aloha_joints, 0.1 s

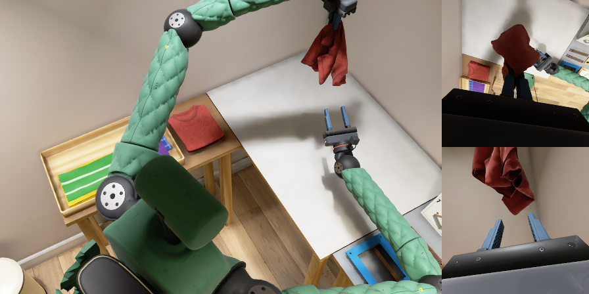R joints 69 41 -86 105 98 31 -30, 851 16 309, 59 71 38, 77 -64 1, 50. L joints 116 24 -92 66 -72 107 -151, 906 117 611, 0 0 -100, -27 -96 0, 7. Torso joints 699. Base. Camera -186 -426 1620, 41 40 -82, 67 -75 -4
[2.027, 0.417, -1.610, 1.159, -1.249, 1.863, -2.631, 0.06, 1.201, 0.708, -1.501, 1.840, 1.708, 0.549, -0.519, 0.45, 0.699, 0.000, 0.000, 0.000]

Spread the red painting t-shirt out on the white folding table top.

[2.027, 0.416, -1.610, 1.158, -1.249, 1.864, -2.633, 0.04, 1.181, 0.678, -1.482, 1.809, 1.731, 0.600, -0.633, 0.48, 0.699, 0.000, 0.000, -0.001]
